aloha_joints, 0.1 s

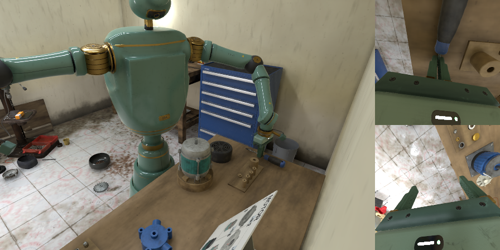R joints 84 90 -88 80 122 -99 -69, 349 -633 245, 0 0 -100, 100 0 0, 104. L joints 80 52 -121 81 102 -55 54, 439 384 23, 0 0 -100, 14 -99 0, 5. Torso joints 415. Base. Camera 971 -456 676, -72 52 -47, 58 82 1
[1.394, 0.906, -2.118, 1.405, 1.774, -0.952, 0.951, 0.05, 1.464, 1.570, -1.530, 1.395, 2.125, -1.733, -1.213, 0.94, 0.415, 0.000, 0.000, 0.000]

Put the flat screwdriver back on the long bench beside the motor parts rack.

[1.381, 0.899, -2.115, 1.392, 1.771, -0.942, 0.945, 0.00, 1.464, 1.570, -1.530, 1.395, 2.125, -1.733, -1.213, 0.94, 0.415, 0.000, 0.000, 0.000]
